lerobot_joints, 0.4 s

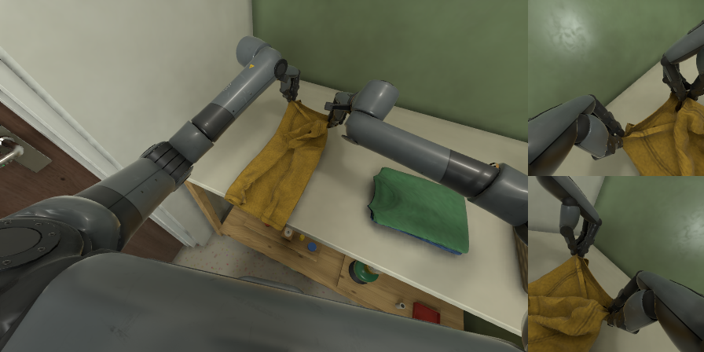R joints 52 53 -62 104 32 -58 70, 661 -103 870, 13 12 -98, 99 6 13, 0, tips 15 37 125, 24 51 125, 6 53 126, -13 48 121. L joints 49 19 -26 76 42 -64 7, 727 43 889, 5 -19 -98, -86 49 -14, 0, tips 15 -40 123, 24 -53 126, 6 -47 123, -13 -48 121. Torso joints 590. Base. Head 11 57. Camera 118 14 1331, 53 11 -84, 20 -98 0
{"right_j1.pos": 52.1, "right_j2.pos": 52.6, "right_j3.pos": -62.3, "right_j4.pos": 104.0, "right_j5.pos": 31.6, "right_j6.pos": -58.1, "right_j7.pos": 70.2, "right_grip.pos": 0, "right_thumb_x.pos": 15.4, "right_thumb_y.pos": 36.7, "right_thumb_z.pos": 124.7, "right_index_x.pos": 23.8, "right_index_y.pos": 50.9, "right_index_z.pos": 125.0, "right_middle_x.pos": 5.6, "right_middle_y.pos": 53.2, "right_middle_z.pos": 125.9, "right_ring_x.pos": -12.6, "right_ring_y.pos": 47.6, "right_ring_z.pos": 121.2, "left_j1.pos": 48.5, "left_j2.pos": 19.2, "left_j3.pos": -26.3, "left_j4.pos": 75.7, "left_j5.pos": 42.4, "left_j6.pos": -63.9, "left_j7.pos": 7.5, "left_grip.pos": 0, "left_thumb_x.pos": 15.0, "left_thumb_y.pos": -40.0, "left_thumb_z.pos": 122.6, "left_index_x.pos": 24.0, "left_index_y.pos": -53.0, "left_index_z.pos": 125.6, "left_middle_x.pos": 5.6, "left_middle_y.pos": -47.4, "left_middle_z.pos": 122.8, "left_ring_x.pos": -12.6, "left_ring_y.pos": -48.0, "left_ring_z.pos": 121.4, "t1.pos": 589.9, "forward.pos": 0.0, "left.pos": 0.0, "turn_left.pos": 0.0, "pan.pos": 11.4, "tilt.pos": 57.4}

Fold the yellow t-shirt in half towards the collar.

{"right_j1.pos": 50.4, "right_j2.pos": 53.9, "right_j3.pos": -61.8, "right_j4.pos": 108.7, "right_j5.pos": 28.3, "right_j6.pos": -59.6, "right_j7.pos": 72.8, "right_grip.pos": 0, "right_thumb_x.pos": 20.3, "right_thumb_y.pos": 70.2, "right_thumb_z.pos": 109.9, "right_index_x.pos": 21.9, "right_index_y.pos": 31.2, "right_index_z.pos": 116.4, "right_middle_x.pos": 5.6, "right_middle_y.pos": 42.2, "right_middle_z.pos": 120.0, "right_ring_x.pos": -13.0, "right_ring_y.pos": 47.4, "right_ring_z.pos": 121.1, "left_j1.pos": 43.9, "left_j2.pos": 21.5, "left_j3.pos": -24.9, "left_j4.pos": 84.5, "left_j5.pos": 42.0, "left_j6.pos": -65.9, "left_j7.pos": 8.3, "left_grip.pos": 0, "left_thumb_x.pos": 20.1, "left_thumb_y.pos": -66.4, "left_thumb_z.pos": 110.8, "left_index_x.pos": 22.7, "left_index_y.pos": -33.8, "left_index_z.pos": 116.7, "left_middle_x.pos": 5.6, "left_middle_y.pos": -43.2, "left_middle_z.pos": 120.0, "left_ring_x.pos": -12.2, "left_ring_y.pos": -47.9, "left_ring_z.pos": 121.4, "t1.pos": 589.8, "forward.pos": 0.0, "left.pos": 0.0, "turn_left.pos": 0.0, "pan.pos": 11.4, "tilt.pos": 57.4}
